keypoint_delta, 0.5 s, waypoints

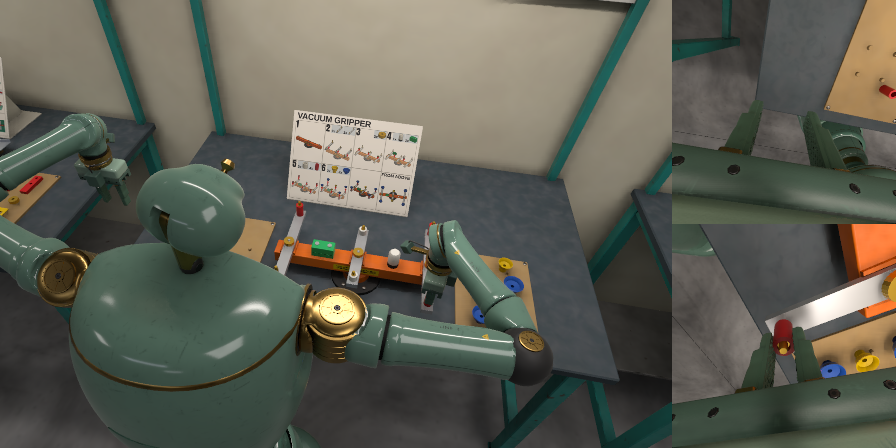R 262 889 609, 2 100 -1, 35 0 94, 20. L -555 777 822, 0 100 0, 98 0 -19, 45. Base. Camera 1019, 2 72 69, 100 -3 0

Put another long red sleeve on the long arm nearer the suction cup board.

R502505499493500487504499519 L500500501501500498501500498 B500500500
